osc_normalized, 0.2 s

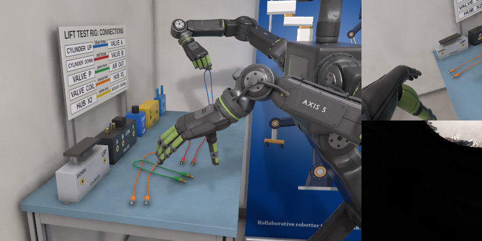R 342 -389 285, -40 -14 -91, -34 94 0, 0, tips 18 39 107, 19 52 109, 7 45 63, -10 43 56, -22 42 51. L 436 347 204, 13 -20 -97, -99 0 -14, 96, tips 15 12 123, 21 -106 124, 4 -106 125, -13 -107 122, -28 -104 102. Base. Camera 449 1017 487, 1 -96 -29, -100 -1 0

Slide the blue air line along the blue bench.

[0.000, 0.000, 0.000, 0.000, 0.000, 0.000, 1.00, 0.000, 0.000, 0.000, 0.000, 0.000, 0.000, 0.000, 0.000, 0.000, 0.000, 0.000, 0.000, 0.000, 0.000, 0.000, 0.000, 0.000, 0.000, 0.000, 0.000, 0.000, -1.00, 0.000, 0.000, 0.000, 0.000, 0.000, 0.000, 0.000, 0.000, 0.000, 0.000, 0.000, 0.000, 0.000, 0.000, 0.000, 0.000, 0.000, 0.000]
